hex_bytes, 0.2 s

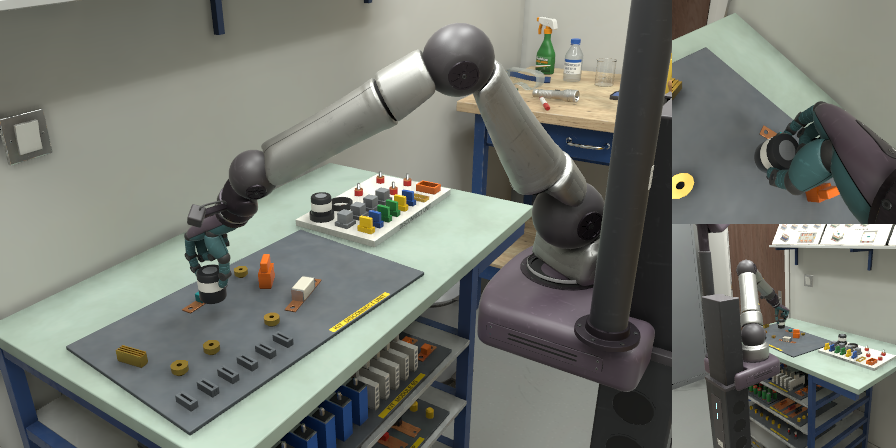R -243 565 1036, 0 100 0, -81 0 59, 26, tips 15 18 124, 15 75 125, 6 44 64, -10 41 57, -21 41 52. Base. Camera 654, -2 41 91, 100 4 0

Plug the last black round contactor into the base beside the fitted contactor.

62F84D6AE800800800E2B800800800800800800800800800800800800800800800800800800
